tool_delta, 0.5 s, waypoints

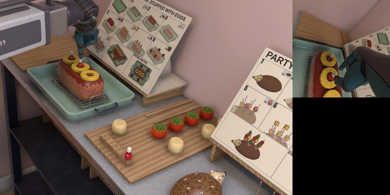R -161 573 1199, 0 100 0, -5 0 100, 2, tips 16 32 122, 15 64 123, 7 35 82, -8 30 74, -18 31 65. Base. Camera 731, 6 52 85, 99 -12 0

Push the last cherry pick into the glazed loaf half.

R497496495500500500508t500495500i499504501m500502504r499501503l500501505 B500500500
